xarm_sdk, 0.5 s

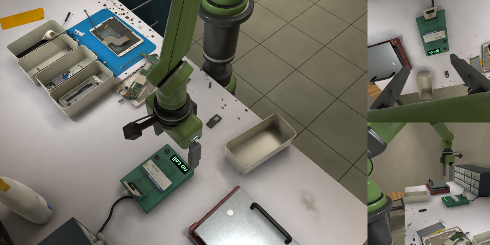R 408 259 938, 0 0 -100, 0 -100 0, 100. Camera 590 506 1533, -33 -40 -85, -75 66 -2
arm.set_servo_cartesian([408.0, 259.1, 937.9, -179.9, 0.1, 0.1])
arm.set_gripper_position(817)

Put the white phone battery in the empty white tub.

arm.set_servo_cartesian([450.8, 227.8, 855.2, -180.0, 0.0, 0.1])
arm.set_gripper_position(793)
